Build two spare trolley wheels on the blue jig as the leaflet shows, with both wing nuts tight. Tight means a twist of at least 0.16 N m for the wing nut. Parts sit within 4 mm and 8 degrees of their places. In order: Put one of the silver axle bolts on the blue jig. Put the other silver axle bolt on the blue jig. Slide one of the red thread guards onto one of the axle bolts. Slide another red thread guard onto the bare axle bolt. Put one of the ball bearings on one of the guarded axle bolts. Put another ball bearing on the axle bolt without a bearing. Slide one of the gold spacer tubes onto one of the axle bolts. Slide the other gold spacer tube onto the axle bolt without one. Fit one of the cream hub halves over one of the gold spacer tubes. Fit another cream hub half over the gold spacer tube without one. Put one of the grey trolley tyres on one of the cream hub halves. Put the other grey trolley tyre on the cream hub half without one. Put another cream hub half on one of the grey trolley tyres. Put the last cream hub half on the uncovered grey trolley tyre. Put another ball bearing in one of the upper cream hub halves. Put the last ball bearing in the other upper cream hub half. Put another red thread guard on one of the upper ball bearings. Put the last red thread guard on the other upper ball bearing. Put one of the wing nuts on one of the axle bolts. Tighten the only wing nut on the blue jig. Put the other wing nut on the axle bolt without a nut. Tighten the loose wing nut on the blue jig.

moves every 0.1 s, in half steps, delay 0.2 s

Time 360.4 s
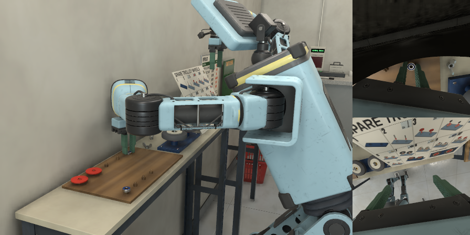C514 R546540633501600500538500593110e618499658 L461607535499600500574500568020e481554460

L526462529500502500500e495476521
L546464549e494476537
L561466565498504500500e493478558
L564468570500504498500
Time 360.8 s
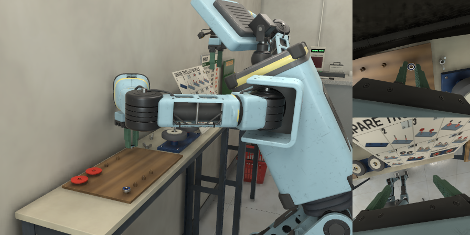C514 R546540633501600500538500593110e618499658 L466601541499600500574501567020e480550465

L568474573500504498500
L568476573
L568476573500504500500
L568478573
